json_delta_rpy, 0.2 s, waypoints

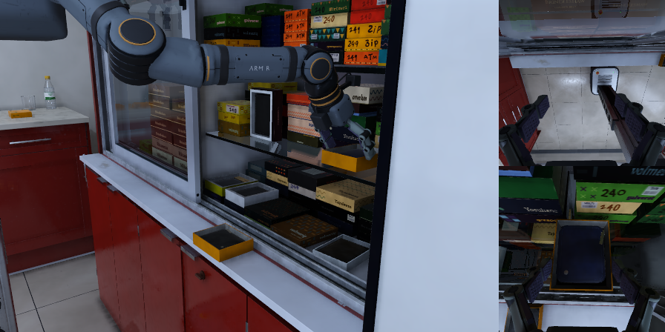R 599 -534 256, 57 1 -82, 1 -100 0, 98. L 403 337 552, 0 0 -100, 0 -100 0, 106. Camera -97 -1110 459, 57 78 -26, 81 -59 0

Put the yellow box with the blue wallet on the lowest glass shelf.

{"right": {"position": {"x": 0.9, "y": 0.2, "z": -9.0}, "rotation": {"roll": 0.0, "pitch": -0.3, "yaw": 0.2}, "grip": 1.00}, "left": {"position": {"x": -1.2, "y": -1.0, "z": 0.5}, "rotation": {"roll": -0.1, "pitch": -0.1, "yaw": 0.0}}}
